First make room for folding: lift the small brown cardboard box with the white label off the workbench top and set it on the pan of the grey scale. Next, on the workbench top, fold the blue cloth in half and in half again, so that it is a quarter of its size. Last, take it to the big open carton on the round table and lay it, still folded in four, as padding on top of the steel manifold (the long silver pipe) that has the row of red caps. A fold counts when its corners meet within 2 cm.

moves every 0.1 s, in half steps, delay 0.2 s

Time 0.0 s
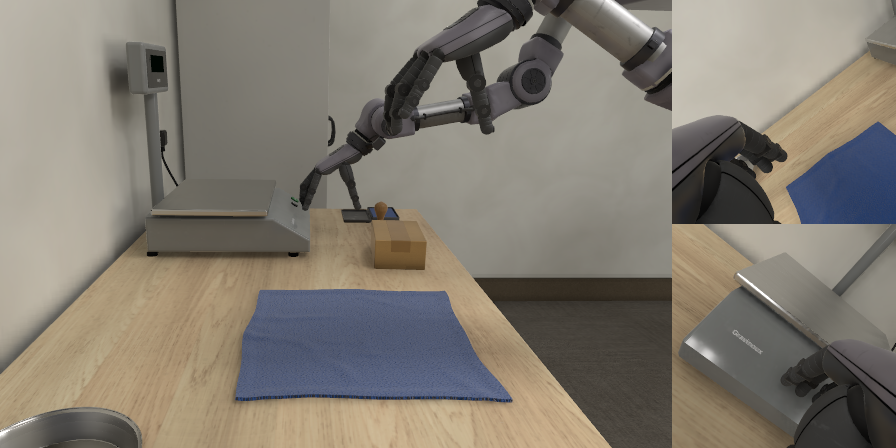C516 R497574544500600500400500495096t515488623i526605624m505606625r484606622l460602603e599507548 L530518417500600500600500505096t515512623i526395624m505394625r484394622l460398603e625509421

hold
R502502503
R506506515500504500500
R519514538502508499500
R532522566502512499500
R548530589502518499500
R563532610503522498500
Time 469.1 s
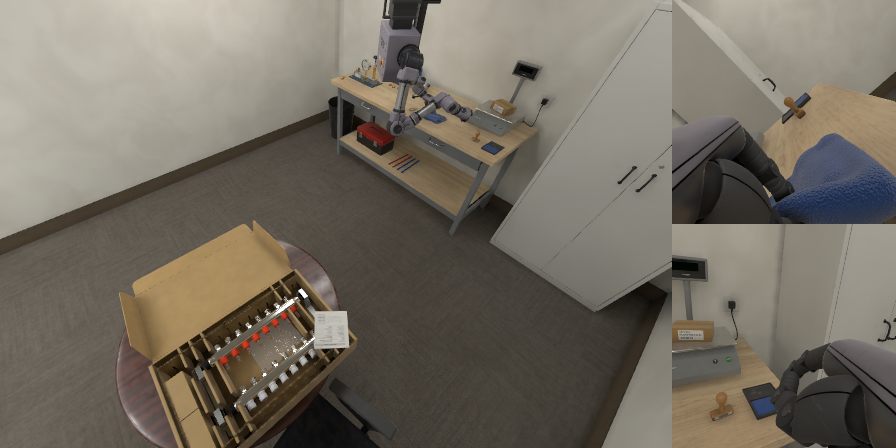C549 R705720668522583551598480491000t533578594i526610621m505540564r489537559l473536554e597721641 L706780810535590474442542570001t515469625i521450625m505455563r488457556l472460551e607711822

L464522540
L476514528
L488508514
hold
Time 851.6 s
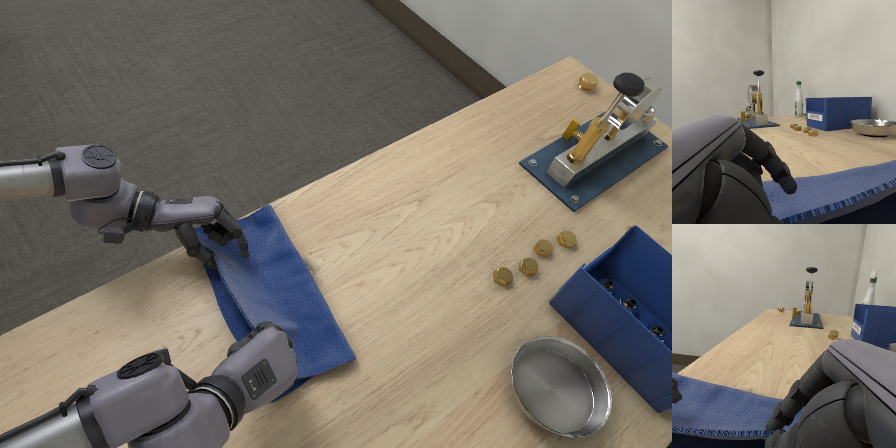C555 R490671318492579560587475544000t515539625i521552626m505544567r488542559l473539554e403618244 L475680355561568459422543455015t515475625i522432625m505456574r489460566l473462559e366617332

L479498534502500494500
L482498531
L486498525
hold
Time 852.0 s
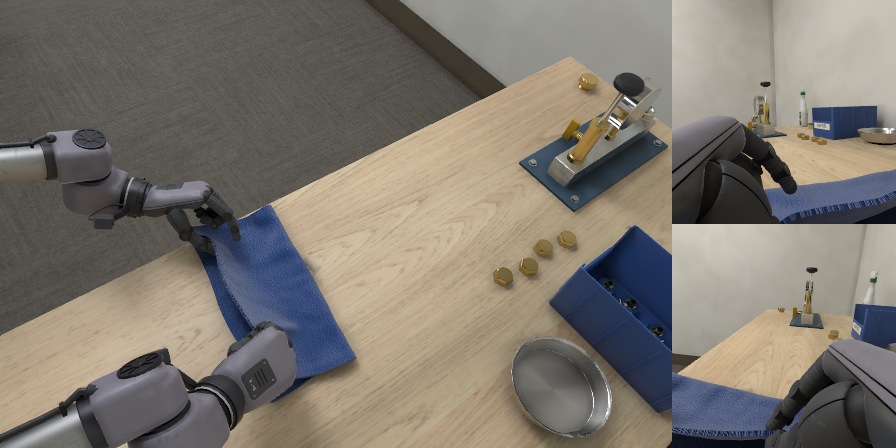C555 R490671318492579560587475544000t515539625i521552626m505544567r488542559l473539554e403618244 L471679362565565461425549456015t515475625i522432625m505456574r489460566l473462559e362617338

L496500504
hold
hold
hold
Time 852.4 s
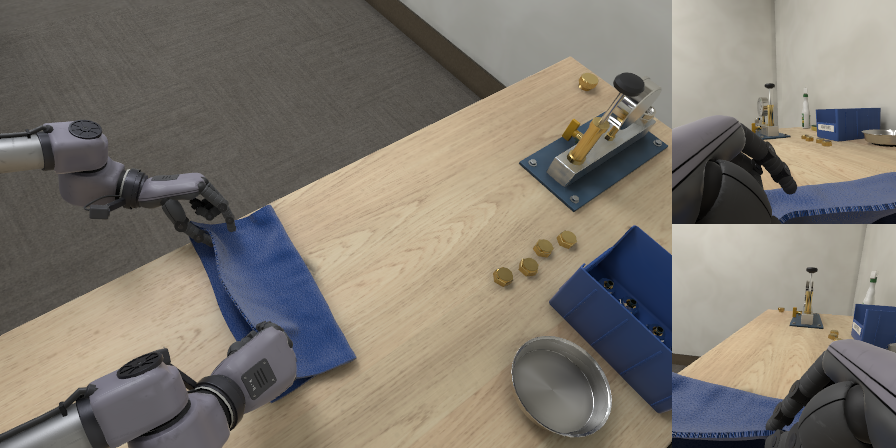C555 R490671318492579560587475544000t515539625i521552626m505544567r488542559l473539554e403618244 L469679366565565461425549455015t515475625i522432625m505456574r489460566l473462559e361617341

L500502498t500498500i500501500
L498504498t500494500i500504500
L496504496i500505500
L494504496t500495500i500505500
L494504496t500495500i500505500
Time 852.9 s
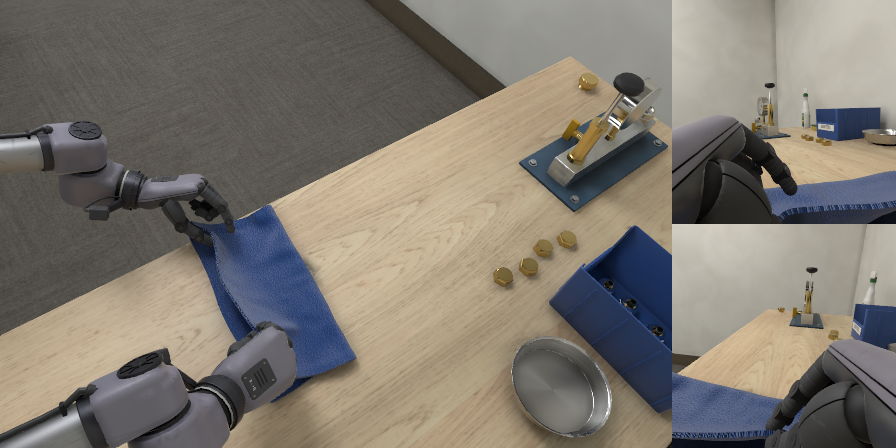C555 R490671318492579560587475544000t515539625i521552626m505544567r488542559l473539554e403618244 L469679365566564461425549455011t515471625i522434626m505456574r489460566l473462559e361617341

L496504496t500495500i500505500
L496504496t500495500i500505500
L494502496t500495500i500505500
L494502496t500495500i500505500
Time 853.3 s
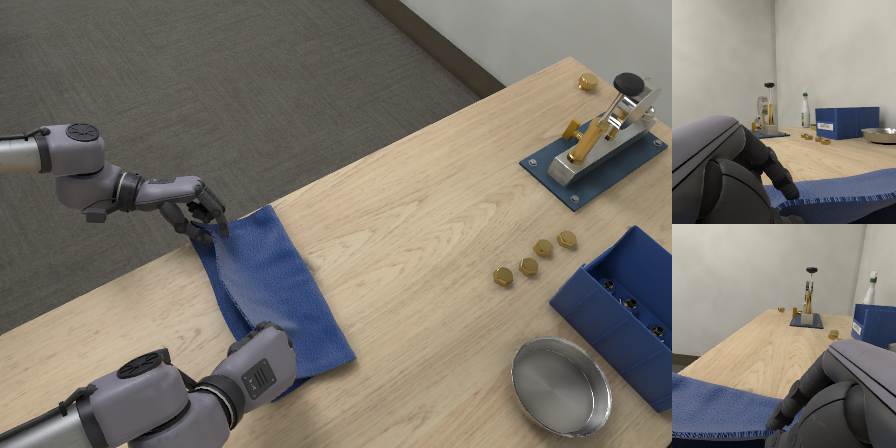C555 R490671318492579560587475544000t515539625i521552626m505544567r488542559l473539554e403618244 L468680365566565461425549455002t515465625i522441626m505456574r489460566l473462559e360617340

L494504498t500495500i500505500
Lt500495500i500506500
L498502498t500493499i500506499
Lt500492499i499508498
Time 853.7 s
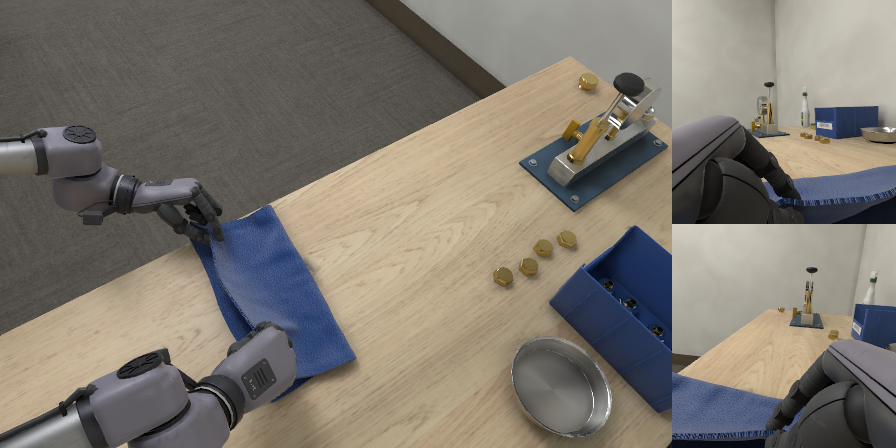C555 R490671318492579560587475544000t515539625i521552626m505544567r488542559l473539554e403618244 L466681364565565461425549455000t515461625i521445626m505456574r489460566l473462559e359617340

Lt500493499i499505499
Lt501490497i499510497m500500499r500500499l500500499
Lt502485494i499515494m500500497r500500497l500500497
Lt502482493i499517493
